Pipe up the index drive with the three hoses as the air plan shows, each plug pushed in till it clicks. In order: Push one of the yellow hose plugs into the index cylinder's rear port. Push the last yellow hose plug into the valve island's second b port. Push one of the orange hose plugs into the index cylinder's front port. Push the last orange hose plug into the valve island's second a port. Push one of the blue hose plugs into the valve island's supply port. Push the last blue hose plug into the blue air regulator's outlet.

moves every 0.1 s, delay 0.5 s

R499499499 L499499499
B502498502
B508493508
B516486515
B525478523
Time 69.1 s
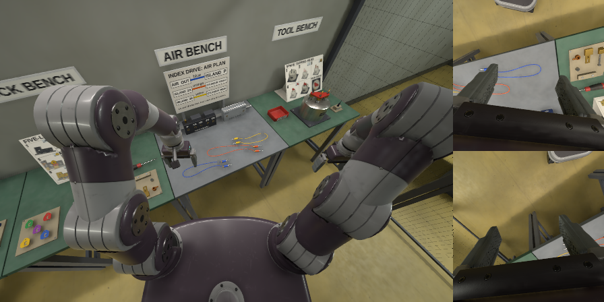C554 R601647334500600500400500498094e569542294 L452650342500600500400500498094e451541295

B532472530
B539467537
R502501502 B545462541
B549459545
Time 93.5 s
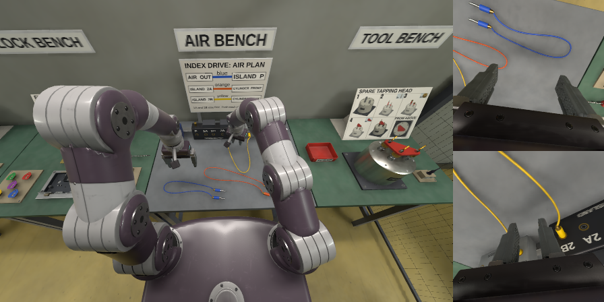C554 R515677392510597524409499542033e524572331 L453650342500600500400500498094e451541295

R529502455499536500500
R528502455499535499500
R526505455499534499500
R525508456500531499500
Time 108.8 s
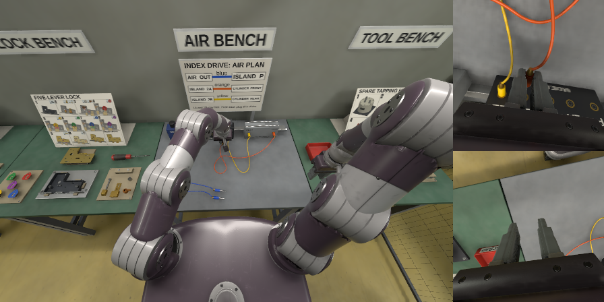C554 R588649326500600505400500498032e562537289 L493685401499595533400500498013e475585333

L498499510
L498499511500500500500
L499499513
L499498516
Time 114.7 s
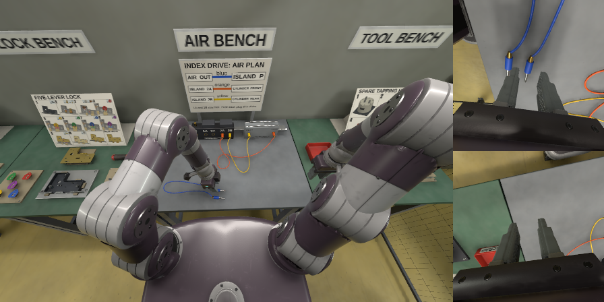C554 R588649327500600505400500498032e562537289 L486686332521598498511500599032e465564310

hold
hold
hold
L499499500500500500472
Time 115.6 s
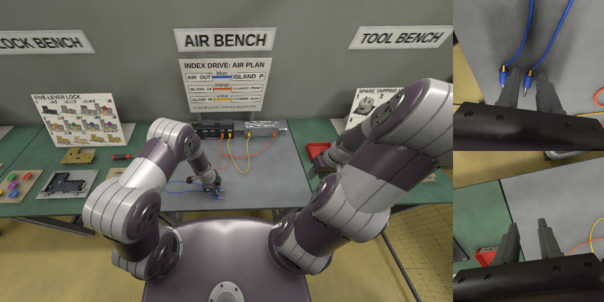C554 R588649327500600505400500498032e562537289 L486695332521598497513500599029e466573313

L499495500500499500500
L499490501500497500500
L496483506501492500500
L493478514501486500500
L487480525500478500500
L481486534500472500500
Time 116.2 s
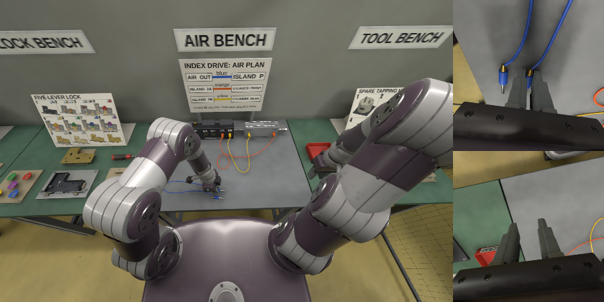C554 R588649327500600505400500498032e562537289 L486695332521598497513500599012e466573313

L477492541500467500500
L476494544500465500500
L475494545500464500500
L475494545501464501500
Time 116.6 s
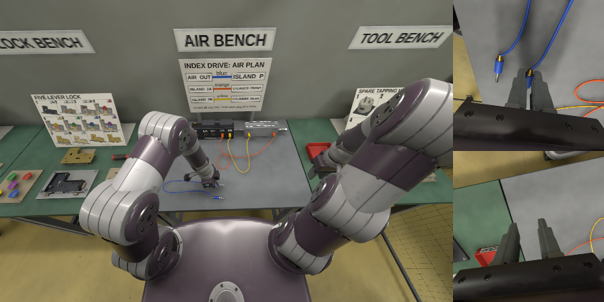C554 R588649327500600505400500498032e562537289 L484688337521598501497499600012e465567312

L475494544501463501500
L475494544501464500500
L475495544501464500500
L475495545501464501500
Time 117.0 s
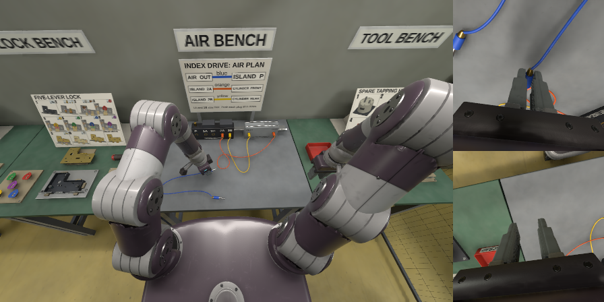C554 R588649327500600505400500498032e562537289 L473684357518598511445501583012e458565321

L477497544501467501500
L481500542501472501500
L487504537501480500500
L493507532501487500500
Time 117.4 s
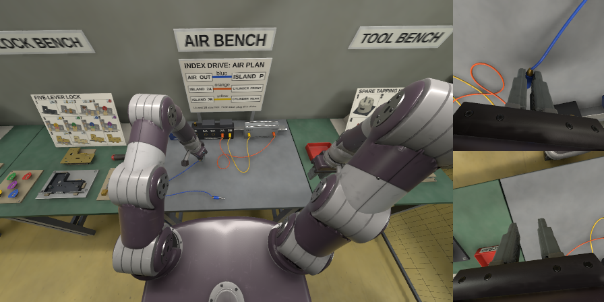C554 R588649327500600505400500498032e562537289 L463682376510598518410501544012e455567328

L497506522501493500500
L499504512501497501500
R500499498
L501500500
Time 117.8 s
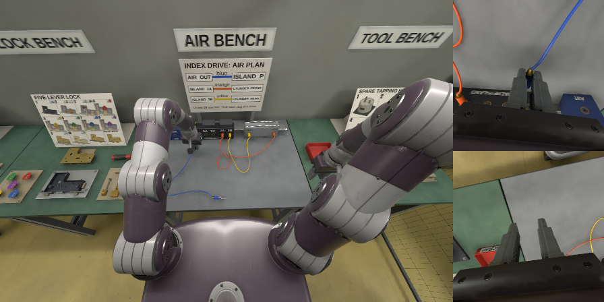C554 R588649327500600505400500498032e562537289 L455682393501598520400500505012e453575334

hold
hold
L499499504500500499500
L499499509
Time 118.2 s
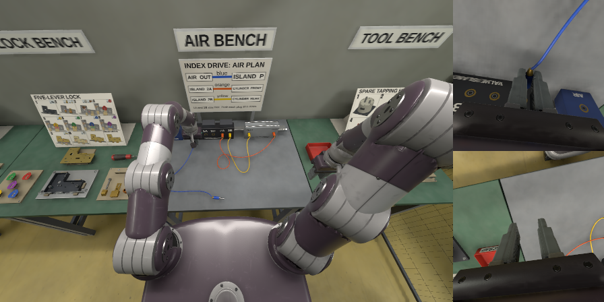C554 R588649326500600505400500498032e562537288 L455684400499598521400499498012e453581336

L499499511
L499499511
L499499513
L500499516
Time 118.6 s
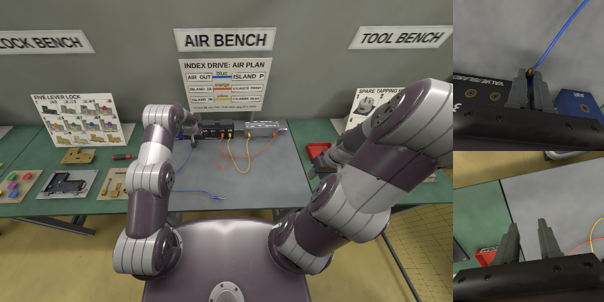C554 R588649326500600505400500498032e562537289 L455684401499598521400500498012e453582337

L500499517
L499499518
L499499519
L499499518
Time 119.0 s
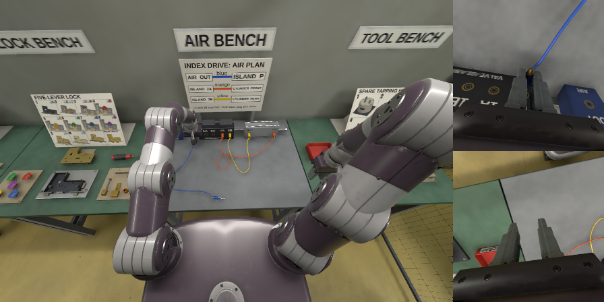C554 R588649326500600505400500498032e562537289 L455684405499598520400500498012e453585338

L499499514
hold
hold
hold
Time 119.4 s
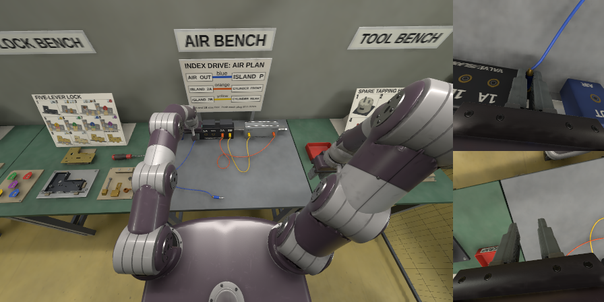C554 R588649327500600506400500498032e562537290 L454684412500598519400500498012e452593342

L500499505
L500500498
L500499497
L500499497
hold
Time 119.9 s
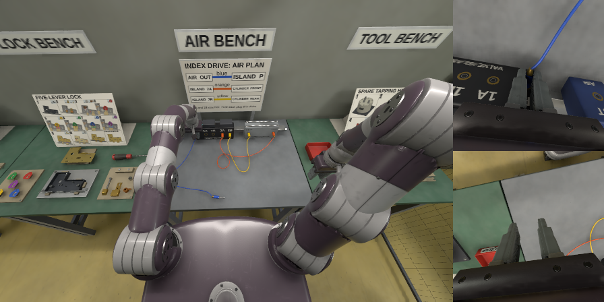C554 R588649327500600506400500498032e562537291 L454684413500598518400500498012e452595343

hold
hold
hold
L500499498
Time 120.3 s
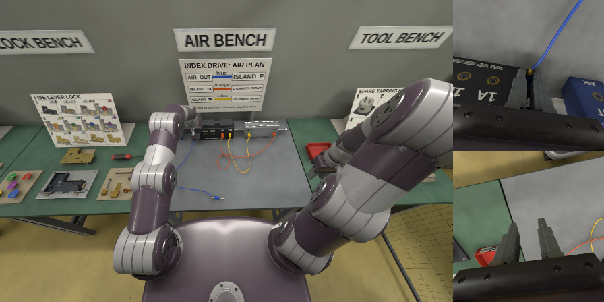C554 R588649327500600505400500498032e562537289 L454685410499598521400500498012e453591340

hold
hold
hold
L500499498500500500520
hold
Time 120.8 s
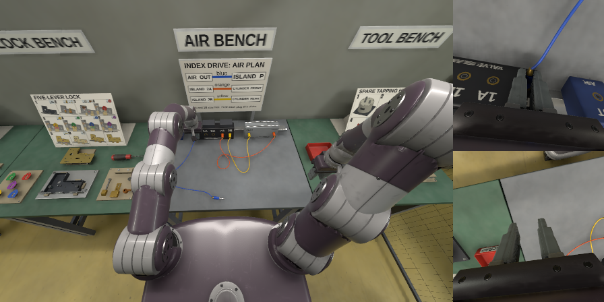C554 R588649326500600505400500498032e562537288 L454685410500598521400500498012e452591340

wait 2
L499499499
L499496497
L500491494
L502485487500503500500
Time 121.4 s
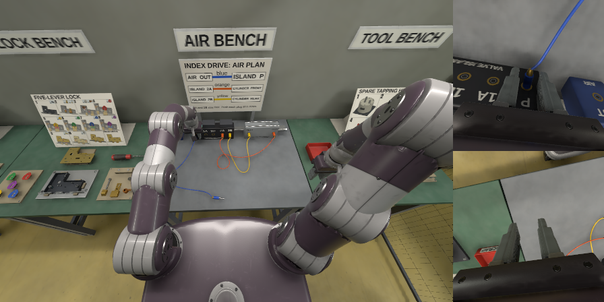C554 R588649326500600505400500498032e562537288 L455685410499598521400500498032e453591340

L505481478500508500500
L509484465501517499500
L514492454501525499500
L518498446501532500500
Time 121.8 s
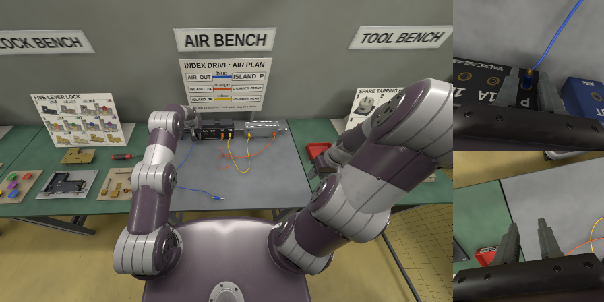C554 R588649326500600505400500498032e562537288 L454684410499598521400500498032e452590340

L521500443501535500500
L522502441500536499500
L522503440500536499500
L521503440500537499500
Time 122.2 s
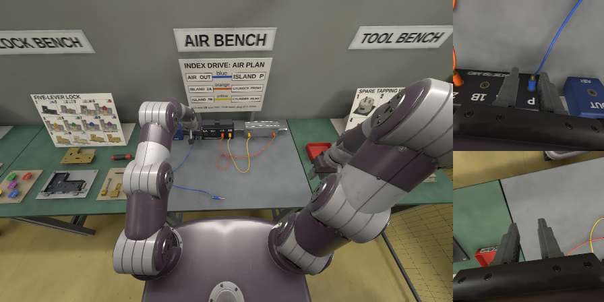C554 R588649326500600505400500498032e562537289 L458678396505597522402500520032e453574333

L521503439500537498500
L521503439500537498500
L521503439500537498500
L521504440500534498500
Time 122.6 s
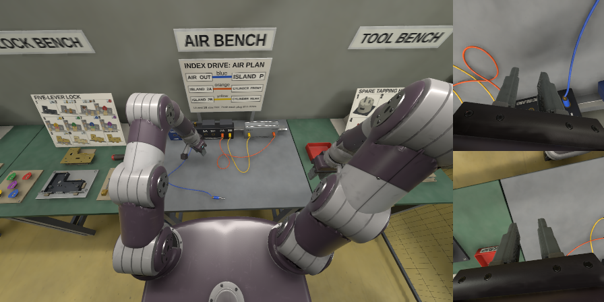C554 R588649327500600505400500498032e562537289 L467678372516597519425499566032e455564324

L520506443499531498500
L516509451499525499500
L513511458499518499500
L509509469499511499500
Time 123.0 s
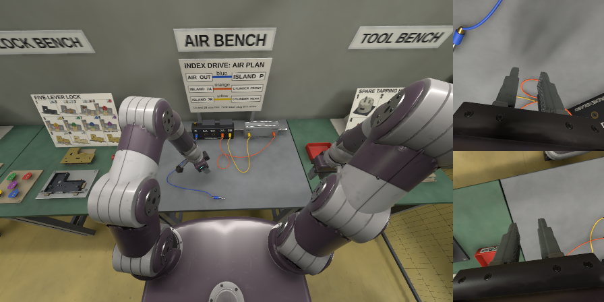C554 R588649327500600505400500498032e562537289 L475679351524597511463499593032e456561317

L505506481500507500500
L502503491500503500500
hold
hold
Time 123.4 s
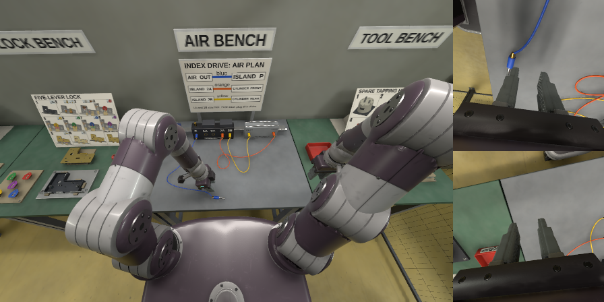C554 R588649327500600505400500498032e562537289 L482683329527596500502499600032e460561307

L500510500499501500500
L500520500499502500500
L500523500
L499519500e502517507
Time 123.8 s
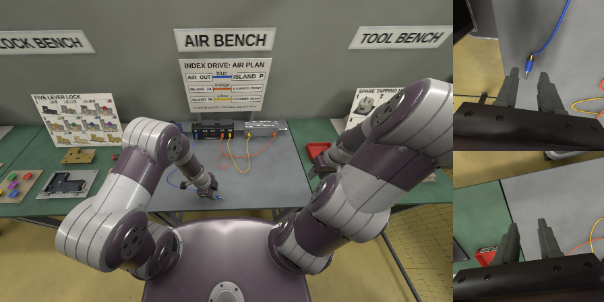C554 R588649327500600505400500498032e562537289 L485685322527596497511500599032e462564303

L499511499
L499504500
hold
hold
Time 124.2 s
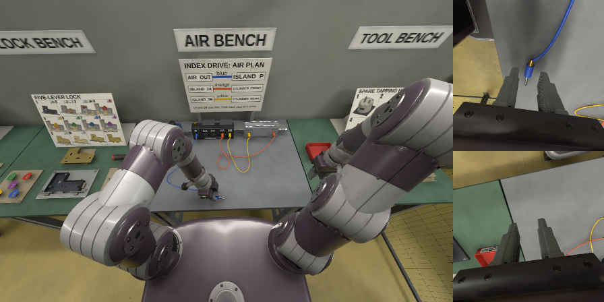C554 R588649327500600505400500498032e562537289 L485692322527596496513501599032e463570306

L499499499500500500468
hold
hold
hold
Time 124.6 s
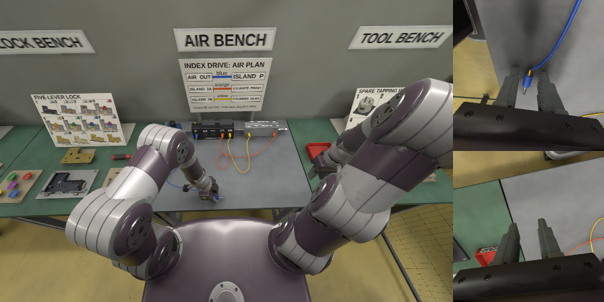C554 R588649327500600505400500498032e562537289 L485695322527596496513501599032e463573307

hold
hold
L499496500501499500500
L498491502501497500500
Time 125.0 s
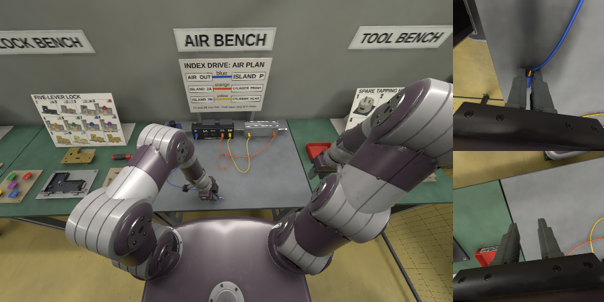C554 R588649327500600505400500498032e562537289 L485695322527596496513501599013e463573308

L493483506500493500500
L487478513500487499500
L477481524500480499500
L468487535500475500500
L462492542500472501500
L459495545500470501500
L458496546500469501500
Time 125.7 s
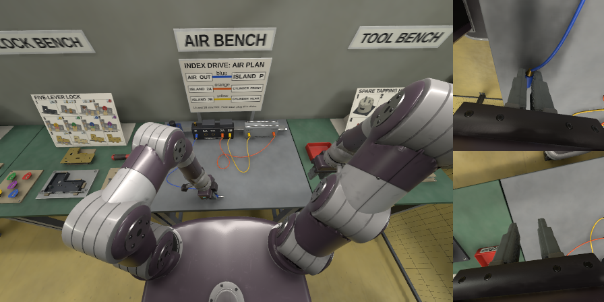C554 R588649327500600505400500498032e562537289 L483690325528596499505500600013e460567306

L458496545501469501500
L458496545501469501500
L457496545501468500500
L456496545501468500500
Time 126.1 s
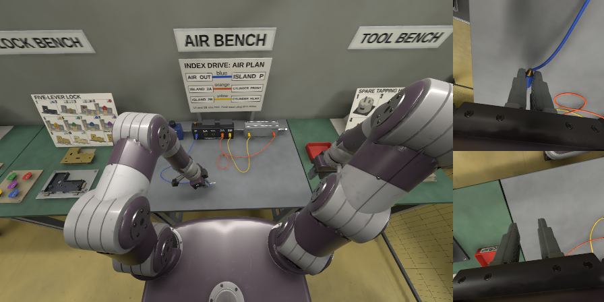C554 R588649327500600505400500498032e562537289 L470685340527596508468501595013e451564312

L456495545501468501500
L456495544500469501500
L457495544500469500500
L462497544501471500500
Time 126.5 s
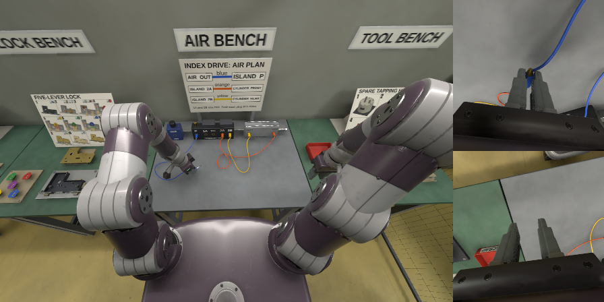C554 R588649327500600505400500498032e562537289 L452683359520596519430501572013e442565320

L469500542501475501500
L479504538501482501500
L489508532501488501500
L496507522501494501500
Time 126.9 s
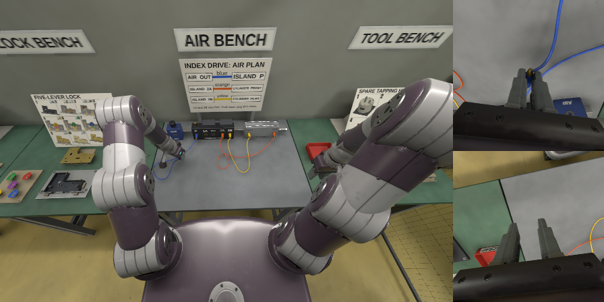C554 R588649327500600505400500498032e562537289 L436682376511596525408501539013e437567326

L499504512501497500500
L500501505
hold
hold
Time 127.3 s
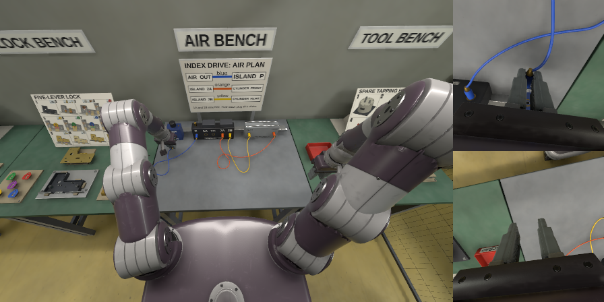C554 R588649326500600505400500498032e562537289 L423683395501596527400501502013e433578333

hold
hold
hold
L501499499
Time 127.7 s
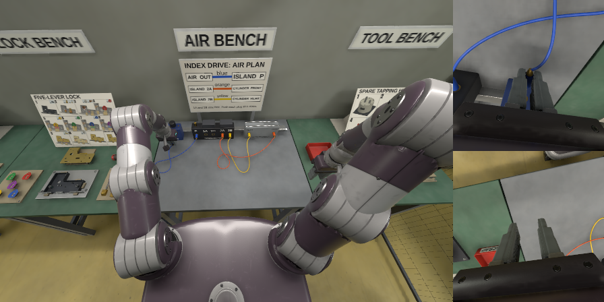C554 R588649326500600505400500498032e562537288 L422685400500596528400501498013e433581335

hold
L501499499
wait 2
L499498502500500501500
L498497505
L498498509
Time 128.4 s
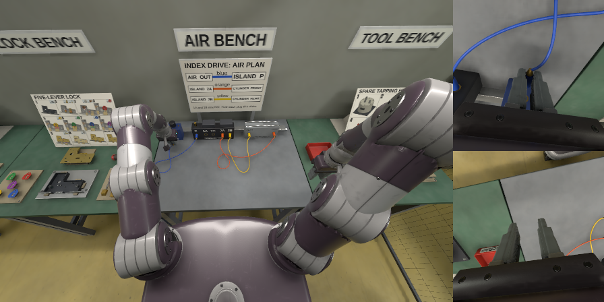C554 R588649326500600505400500498032e562537289 L423685400500596528400501498013e433581335

L499499510
L499499512
L499498515
L499499517
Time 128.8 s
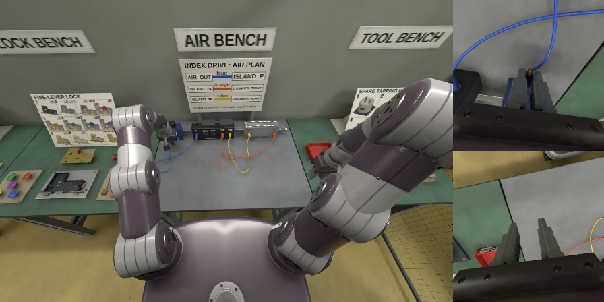C554 R588649326500600505400500498032e562537289 L423684401499596528400500498013e434581335

L499498519
L499498518
L499499517
L499499512
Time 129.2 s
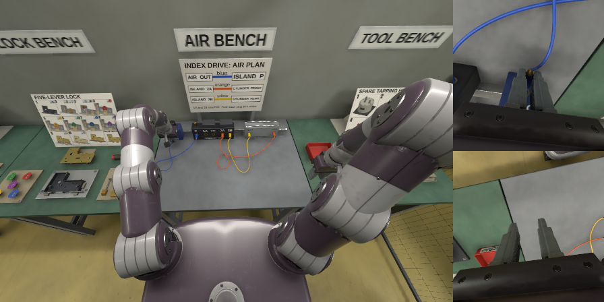C554 R588649327500600505400500498032e562537289 L422684405499596527400500498013e434584337

hold
hold
hold
L499498504
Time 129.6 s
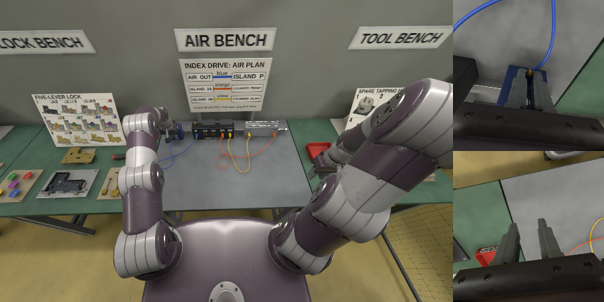C554 R588649327500600505400500498032e562537290 L422684411500597525400500498013e434591340

L499498497
L500498496
R500499499 L500498496
hold
hold
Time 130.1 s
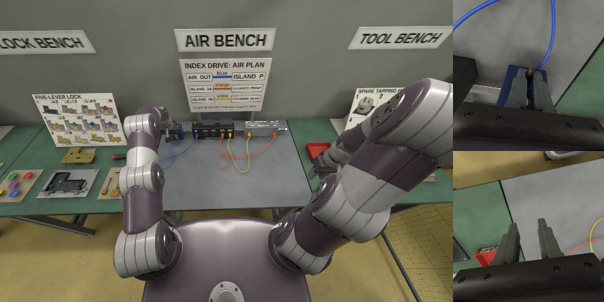C554 R588649327500600506400500498032e562537290 L422684412499597525400500498013e434591340

hold
hold
L500498498
hold
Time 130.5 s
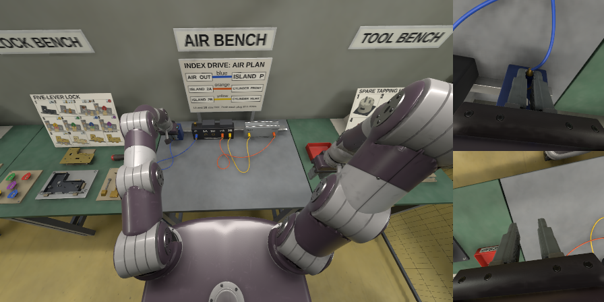C554 R588649326500600505400500498032e562537288 L422684409499596527400500498013e434589337

hold
hold
L500498498500500500519
hold
hold
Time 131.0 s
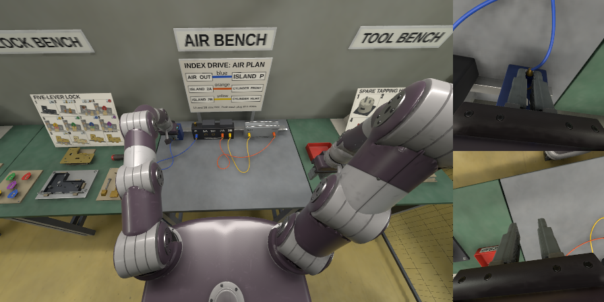C554 R588649326500600505400500498032e562537288 L422684409499596528400500498013e434589337

hold
L500498498
L500494495
L500488491
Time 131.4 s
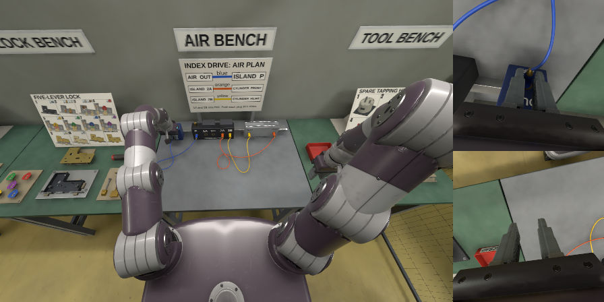C554 R588649326500600505400500498032e562537288 L422684410499596528400500498032e434589338

L500480484
L500475475499499500500
L501477461497500500500
L501480450496500500500
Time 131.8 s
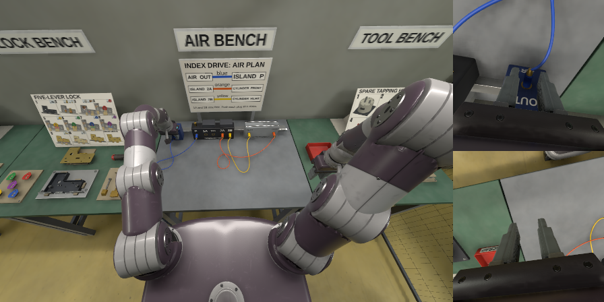C554 R588649326500600505400500498032e562537288 L422683409499596528400500498032e434587337

L501483443495500500500
L501484440494500500500
L501486439494500500500
L501486441494500499500
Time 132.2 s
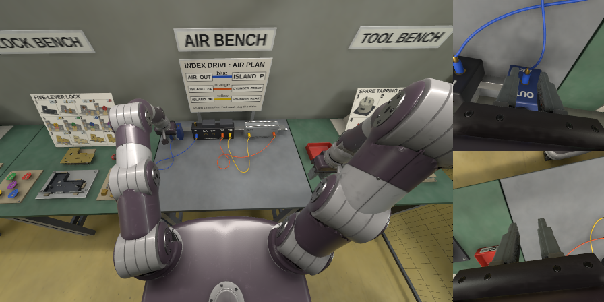C554 R588649326500600505400500498032e562537288 L422675399499596527400500498032e434574331

L501487443494500499500
L500489452495500500500
L500493467496500500500
L500496482
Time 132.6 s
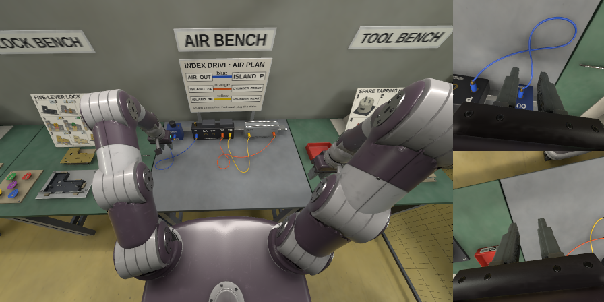C554 R588649327500600505400500498032e562537289 L422668375499598521400499497032e435558320

L500499492
hold
hold
hold
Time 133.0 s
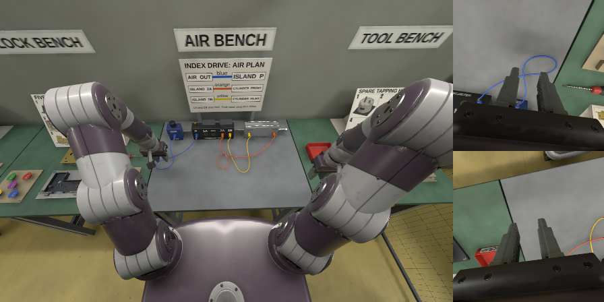C554 R588649327500600505400500498032e562537289 L422663356499599516400499497032e435549310

hold
hold
hold
hold
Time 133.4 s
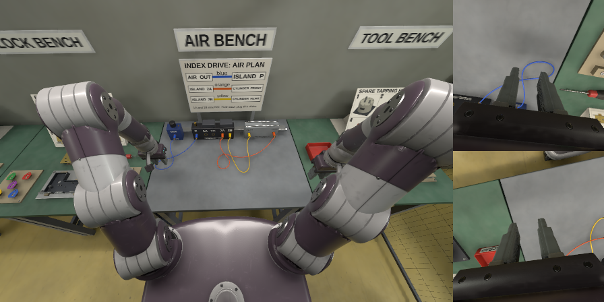C554 R588649327500600505400500498032e562537289 L423663354499599514400500497032e435549309

hold
hold
hold
hold
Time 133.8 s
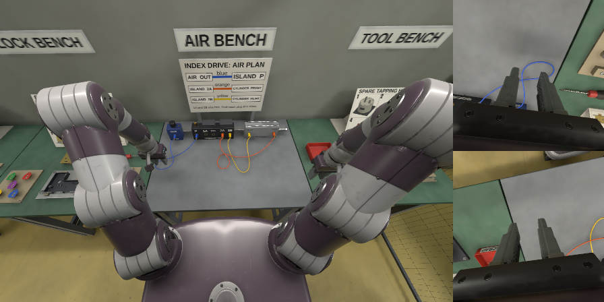C554 R588649327500600505400500498032e562537289 L423663354499599514400500497032e435549309

hold
hold
hold
hold
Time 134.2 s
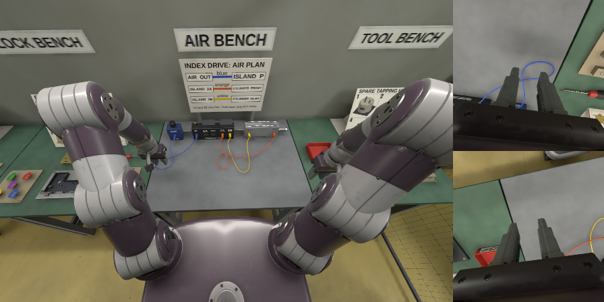C554 R588649327500600505400500498032e562537289 L423663354499599514400500497032e435549309

done
